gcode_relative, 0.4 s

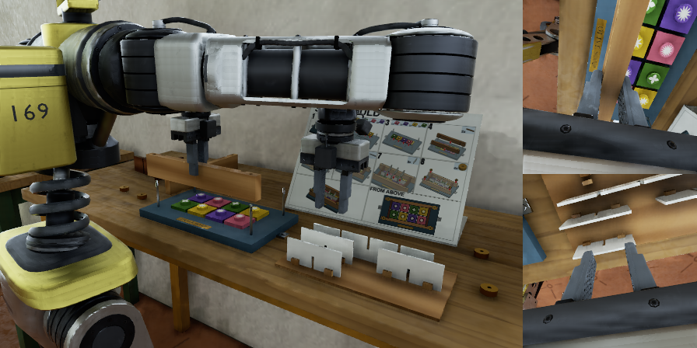R 353 -269 972, 0 0 -100, 19 -98 0, 36. L 289 52 985, 0 0 -100, 98 19 0, 19. Base. Camera -217 -667 1233, 67 68 -29, 71 -70 0

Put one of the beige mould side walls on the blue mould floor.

T2 G91 G1 X-0.4 Y0.6 Z-18.7 A-0.5 B0.2 C-0.1 S0.5
